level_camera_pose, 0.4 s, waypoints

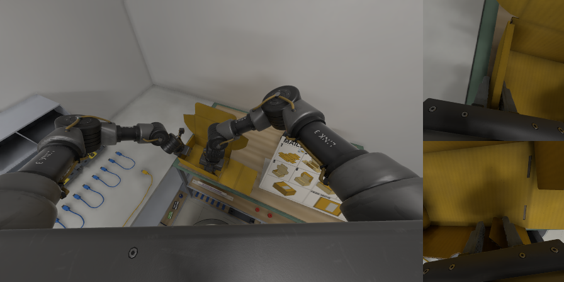R -10 704 318, -12 99 5, 95 12 -30, 36. L -144 711 440, 19 90 38, 89 1 -46, 17. Base. Head -1 54. Camera 755, 0 81 58, 100 0 0
R497676329488599505595512470036 L464678360519590538589501454017 B500500500 E500500

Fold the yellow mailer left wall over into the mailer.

R497676330488599504595512470035 L464678360520590540590500455017
